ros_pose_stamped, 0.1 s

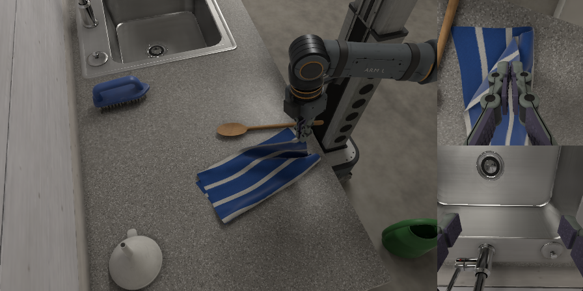R 641 -216 160, 0 0 -100, 0 100 0, 106. L 372 424 104, -13 9 -99, -30 95 12, 2. Camera 692 818 765, -15 -53 -84, -96 28 0
right_pose: {position: {x: 0.6409, y: -0.2157, z: 0.1597}, orientation: {x: 0.000, y: -1.000, z: 0.000, w: 0.001}}
right_gripper: {position: 0.1060}
left_pose: {position: {x: 0.3716, y: 0.4244, z: 0.1042}, orientation: {x: 0.154, y: -0.985, z: -0.054, w: 0.058}}
left_gripper: {position: 0.0016}

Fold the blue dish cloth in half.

right_pose: {position: {x: 0.6408, y: -0.2157, z: 0.1597}, orientation: {x: 0.000, y: -1.000, z: 0.000, w: 0.000}}
left_pose: {position: {x: 0.3635, y: 0.4203, z: 0.1125}, orientation: {x: 0.151, y: -0.983, z: -0.085, w: 0.054}}
left_gripper: {position: 0.0000}
